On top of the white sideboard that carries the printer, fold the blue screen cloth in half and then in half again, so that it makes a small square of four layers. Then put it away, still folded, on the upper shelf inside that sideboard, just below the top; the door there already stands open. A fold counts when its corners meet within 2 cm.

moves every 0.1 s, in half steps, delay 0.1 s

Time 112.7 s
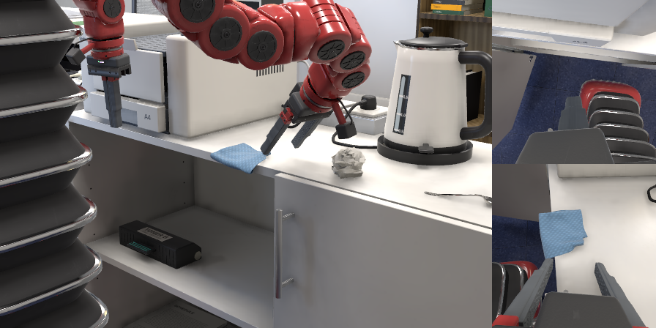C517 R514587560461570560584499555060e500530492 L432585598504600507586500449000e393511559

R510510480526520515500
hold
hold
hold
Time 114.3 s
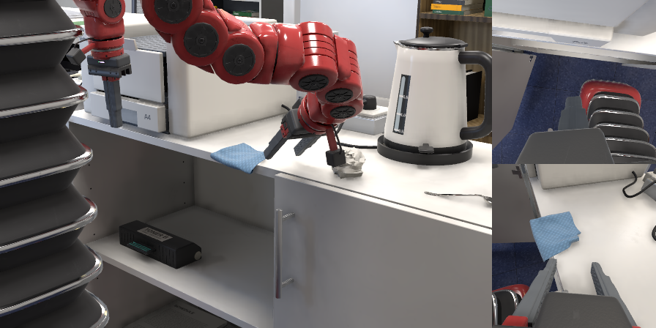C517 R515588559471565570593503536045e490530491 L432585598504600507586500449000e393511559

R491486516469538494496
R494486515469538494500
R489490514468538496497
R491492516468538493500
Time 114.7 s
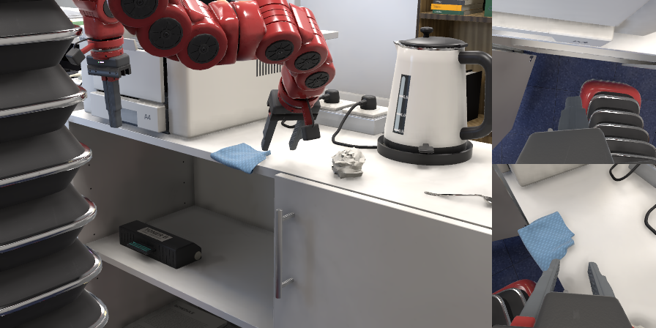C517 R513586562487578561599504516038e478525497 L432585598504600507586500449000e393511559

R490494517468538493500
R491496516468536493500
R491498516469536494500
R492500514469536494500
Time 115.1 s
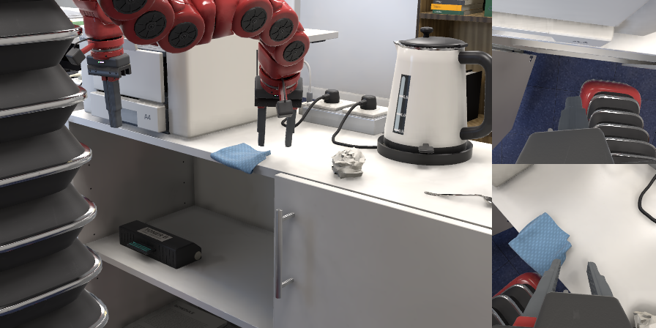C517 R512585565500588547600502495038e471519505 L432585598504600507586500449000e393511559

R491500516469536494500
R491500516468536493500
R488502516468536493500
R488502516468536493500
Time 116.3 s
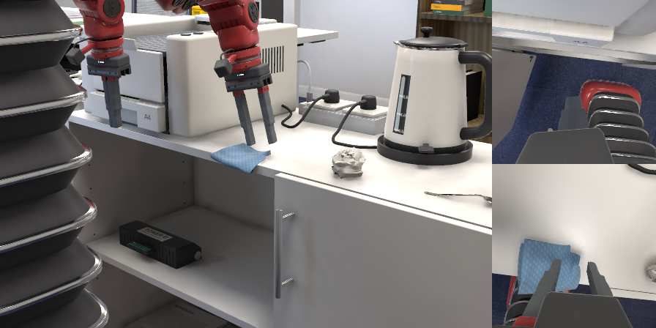C517 R506588573522597489580476445038e474509537 L432585598504600507586500449000e393511559

R501524498
R498518499
hold
R497504498
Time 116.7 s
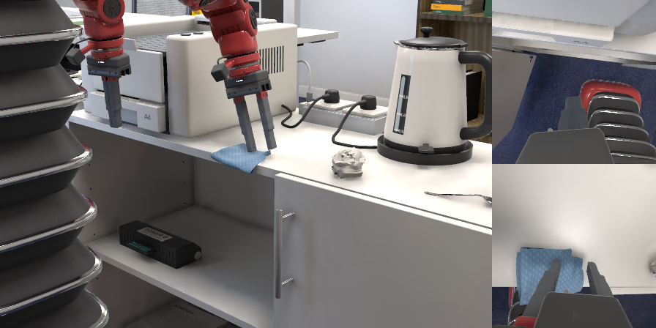C517 R507592574522596484577473442038e477510540 L432585598504600507586500449000e393511559

hold
hold
R498504496504500508497
R498506496509500512494
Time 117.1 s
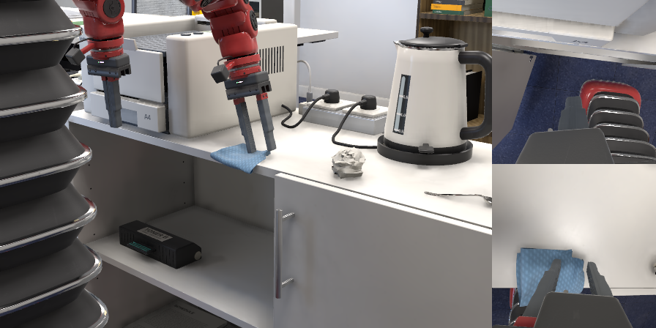C517 R506592574521597485577474442036e477510539 L432585598504600507586500449000e393511559

R497506498509500512500
R497504498505500506494
R496502499
R497502500500500500496
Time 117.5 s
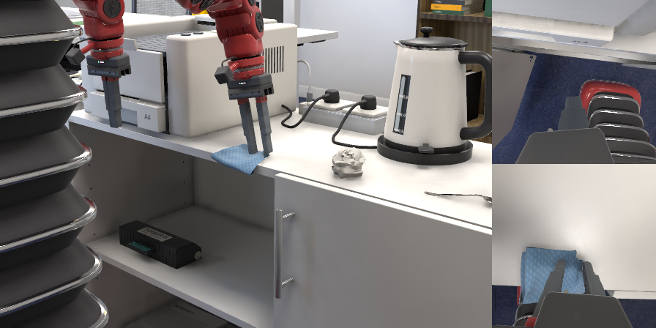C517 R506593574516598489579481441025e477510537 L432585598504600507586500449000e393511559

R496502502
R496502502500500500496
R493502502
R496502502500500500496
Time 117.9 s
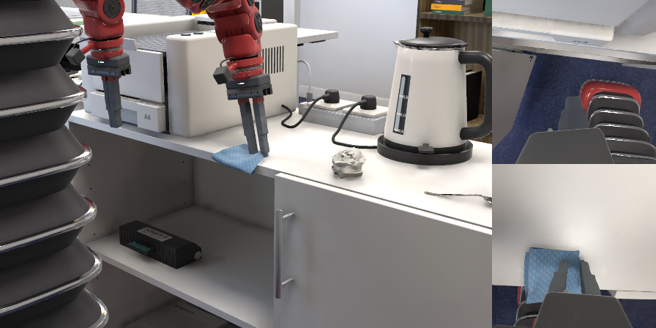C517 R505593574516598489579481441016e477510538 L432585598504600507586500449000e393511559

R495502504
R496502502500500500497
R493502502500500500494
R494502501502500501503
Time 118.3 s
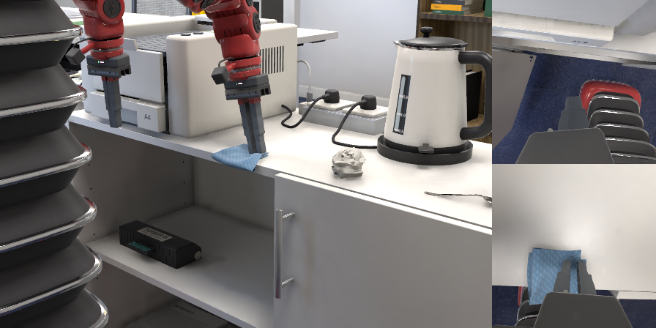C517 R504593575516598489578481441002e477510538 L432585598504600507586500449000e393511559

R497502500504500505500
R497502500507498510500
R498502499511498516500
R501502498512500517500
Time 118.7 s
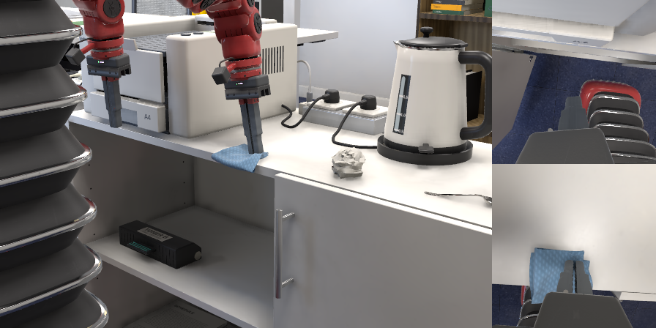C517 R504594575512599492580486441002e478510537 L432585598504600507586500449000e393511559

R501504498514500518500
R500504497514500518500
R500504497512500514500
hold
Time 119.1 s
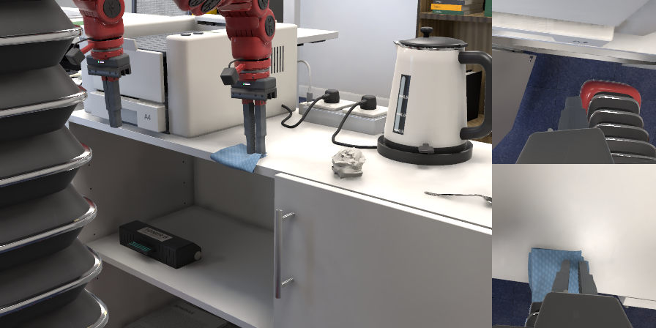C517 R504594575502600499580498440011e479511534 L432585598504600507586500449000e393511559

hold
R501500498
R501490498
R502480497500500500518
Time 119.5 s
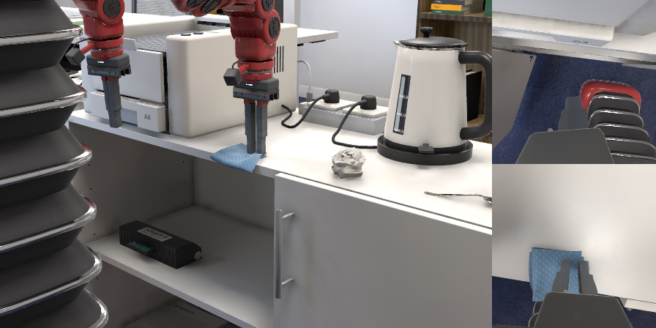C517 R504594575500600500580500440011e479511534 L432585598504600507586500449000e393511559

R505470496
R508464493500500500536
R509460492
R512462491
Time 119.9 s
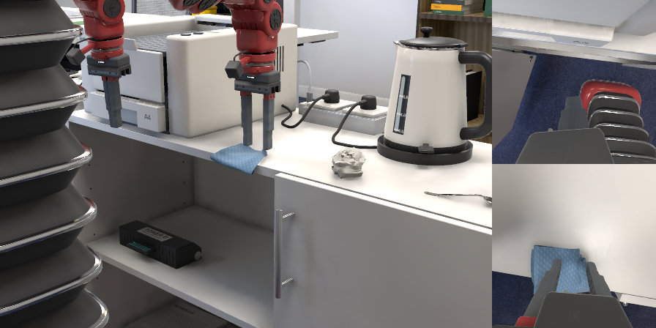C517 R505589575500600500580500440047e478509534 L432585598504600507586500449000e393511559

R508474493
hold
hold
hold
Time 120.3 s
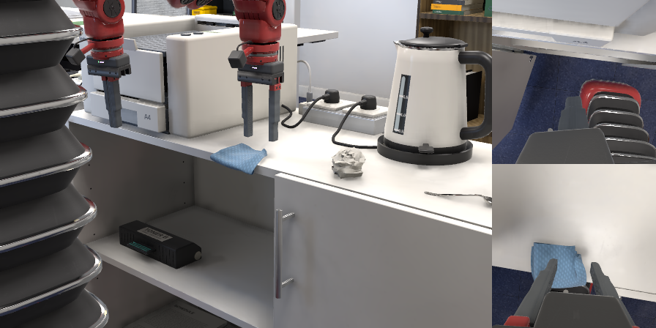C517 R506586574500600500580500440047e478508534 L432585598504600507586500449000e393511559

hold
hold
hold
R502496497
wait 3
R500498497500456500500e500498503
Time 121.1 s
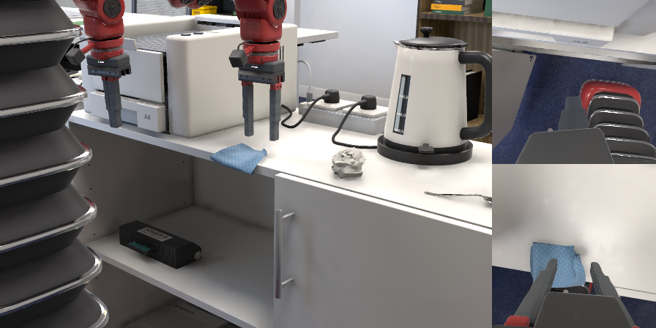C517 R506585574500600500580500440047e478508534 L432585598504600507586500449000e393511559

R500498497500412500500
R500498497500376500500
R501498498500362500500
R500498500500358500500
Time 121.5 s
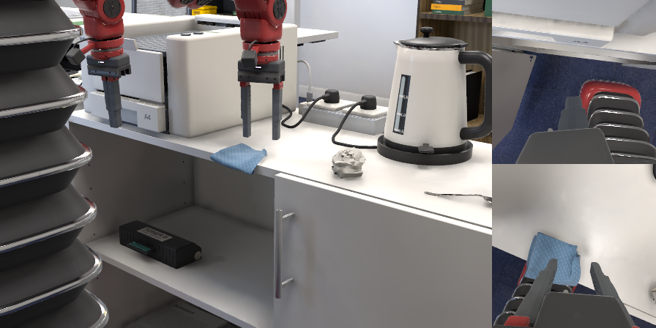C517 R506585574500600500598500481047e478509534 L432585598504600507586500449000e393511559

R500498500500356500500
R500498500500356500500
R498498499501364498500
R498498499501400498500
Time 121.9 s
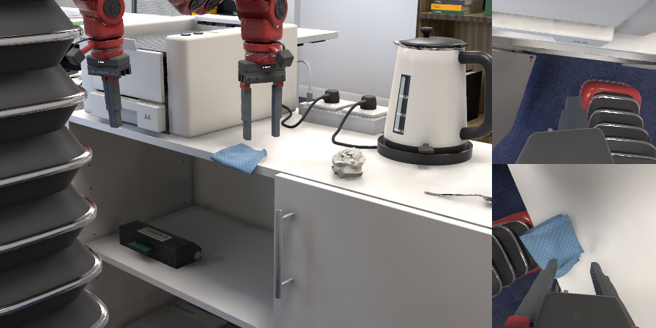C517 R506585574500600500582500557047e480511532 L432585598504600507586500449000e393511559

hold
hold
R501498498500494500500
hold
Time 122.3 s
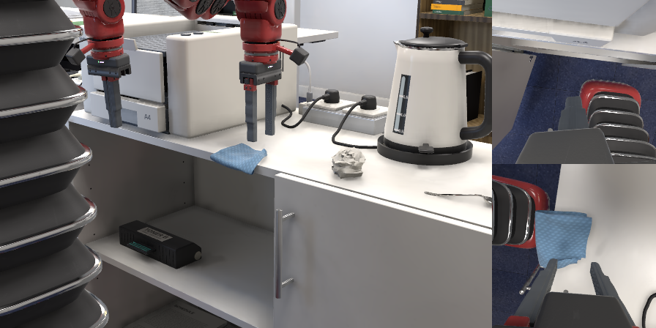C517 R506585574500600500559499581047e481512532 L432585598504600507586500449000e393511559

hold
R484494491513500490506
R470490483526500482512e415512430
R457488475535502474500
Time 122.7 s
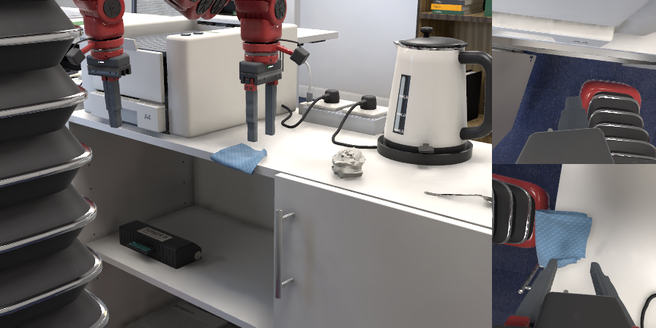C517 R505585574502600504558496581047e476513528 L432585598504600507586500449000e393511559

R454488468540502470514
R455488466540502467500
R461490468543502467505
R465496471543502467500
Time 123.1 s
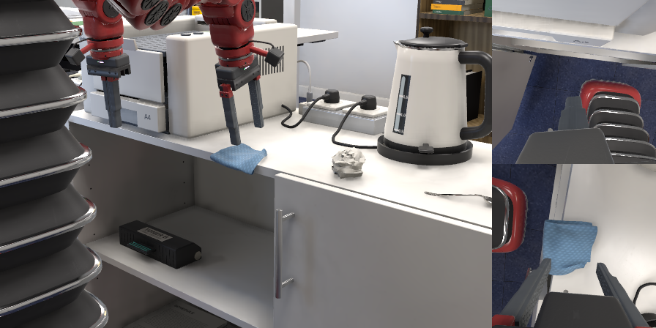C517 R498583570517595524556470577070e458515509 L432585597504600507586500449000e393511559

R469504471543502467504
R474512475543502467500
R477516480541500469500
R478514486531498479500
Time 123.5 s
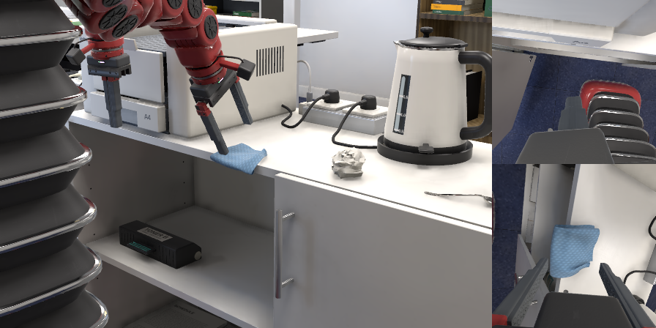C517 R494584566534583544550445567074e448517491 L432585598504600507586500449000e393511559

R485506494e492516454
R491502496509498494504e513520467
R496506495512500491500e511524468
R497514490520502483500
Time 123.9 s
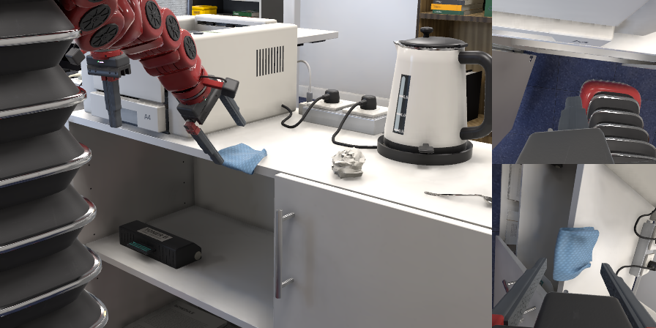C517 R492585565539575553545434561078e448520484 L432585598504600507586500449000e393511559

R493524492527500481500e485524466
R492528501525498484500e498532476
R492532514519496492500e517538490
R506532522e527536508
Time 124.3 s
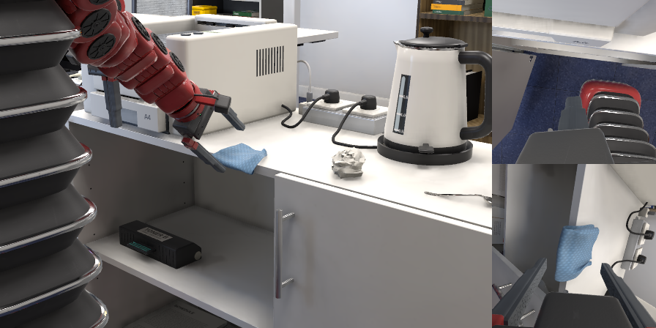C517 R492589565547564561538423551078e447524480 L432585598504600508586500449000e393511559

R512526521506498499500e525526514
R512516511
R503508502
hold
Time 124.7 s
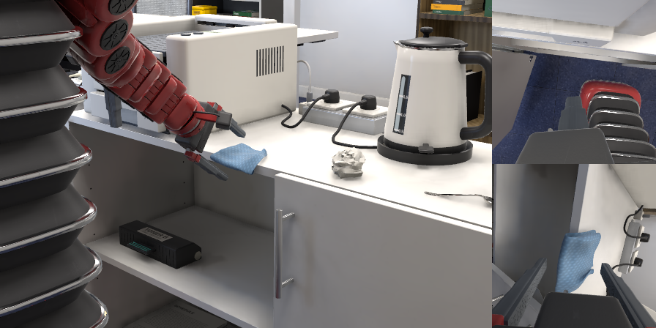C517 R493593568547561564536421549078e450528482 L432585598504600507586500449000e393511559

hold
hold
R511498516
R521496528
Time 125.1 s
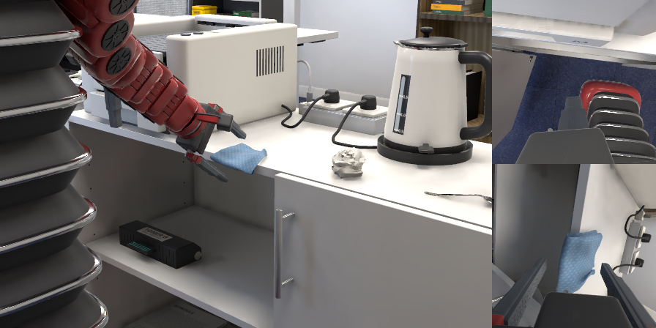C517 R493593568547561563537421549078e450528482 L432585598504600507586500449000e393511559

R521494528500500500489
hold
hold
hold
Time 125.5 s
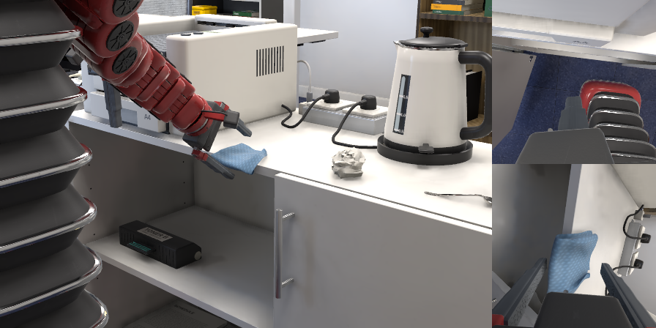C517 R496593572547561563537421549068e452528486 L432585598504600507586500449000e393511559

hold
hold
R498498496500500500487
R496498495
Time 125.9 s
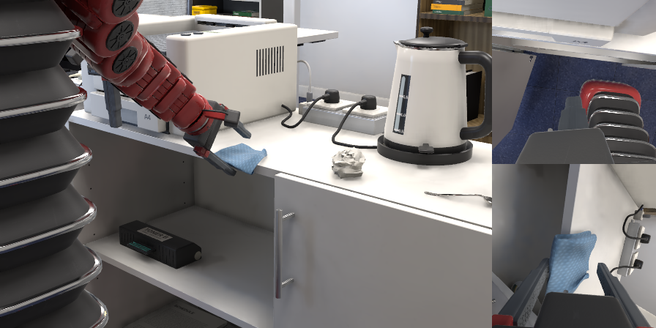C517 R496593572547561563537421549061e452528486 L432585598504600507586500449000e393511559

R494498491500500500486
R493498490
R493498490500500500487
R493498490
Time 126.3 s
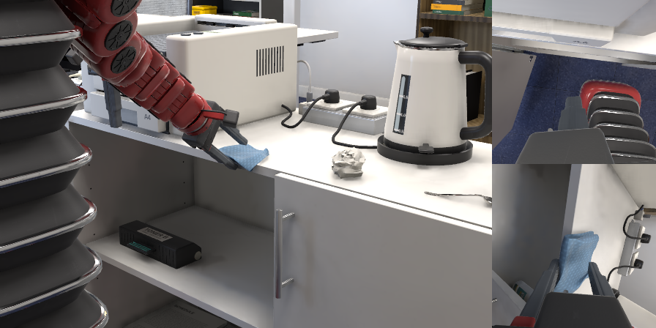C517 R495593571547562563537421549034e451528485 L432585598504600507586500449000e393511559

R493498490500500500486
R491500488
R491500488501500498485
R492500487
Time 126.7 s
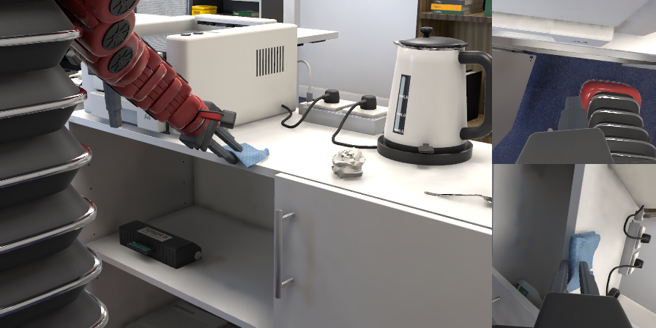C517 R494593569547562563537421549007e451527483 L432585598504600507586500449000e393511559

R494498488
R496498492500500500500
hold
R500498497
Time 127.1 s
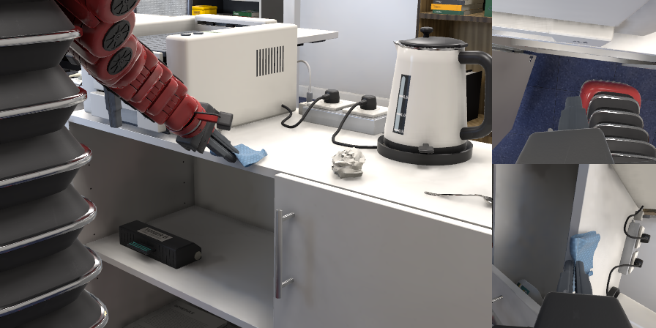C517 R493593568547561564536421549002e450527482 L432585598504600507586500449000e393511559

R500494497499500502500
R500488497495500504500
R503476500491500506500
R508462503487502510500e478460529
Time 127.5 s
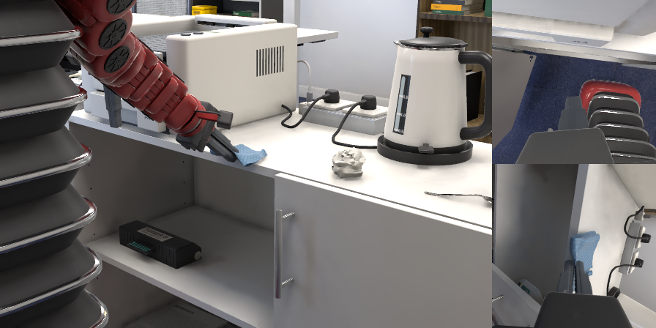C517 R493592568546563562537422551002e448525483 L432585598504600507586500449000e393511559

R506460505487500510500e489464524
hold
R500486500
hold
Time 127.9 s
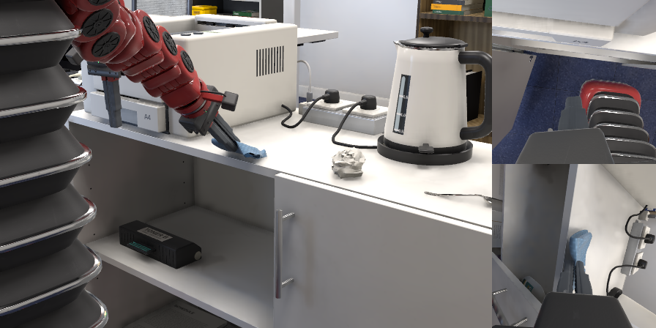C517 R494587569543569558541428555002e447521486 L432585598504600507586500449000e393511559

hold
hold
R504482501494500505500
R506468505484500511500
